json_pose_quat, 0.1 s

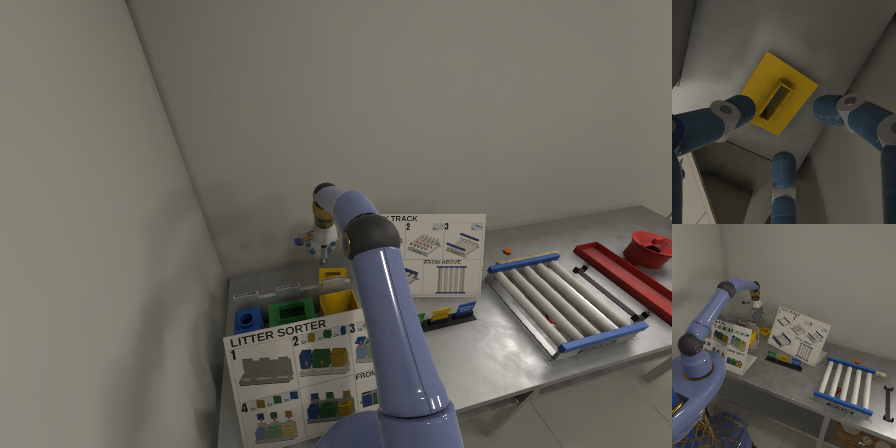R 700 23 170, 13 6 -99, 99 -10 13, 44, tips 0 -30 146, 26 15 147, -26 15 146. Base. Camera 25 131 828, 77 -18 -61, -23 -97 0
{"arm": {"position": [0.700, 0.023, 0.170], "rotation": [0.022, 0.739, 0.670, 0.070], "gripper": 0.044, "thumb": [0.000, -0.030, 0.146], "index": [0.026, 0.015, 0.147], "middle": [-0.026, 0.015, 0.146]}, "base": [0.000, 0.000, 0.000]}

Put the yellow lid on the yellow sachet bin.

{"arm": {"position": [0.722, -0.005, 0.134], "rotation": [0.038, 0.758, 0.648, 0.064], "index": [0.025, 0.015, 0.147], "middle": [-0.026, 0.015, 0.147]}}
